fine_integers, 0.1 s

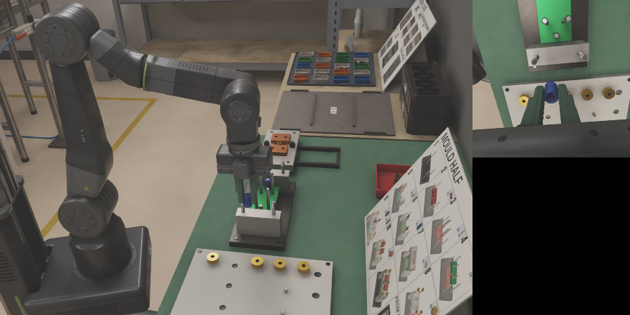R 439 -145 129, 0 -1 -100, 94 -34 1, 18. Camera 349 -964 742, 7 85 -53, 99 -13 -7
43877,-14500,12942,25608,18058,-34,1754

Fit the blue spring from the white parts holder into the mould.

46428,-10403,13008,25646,18088,49,0
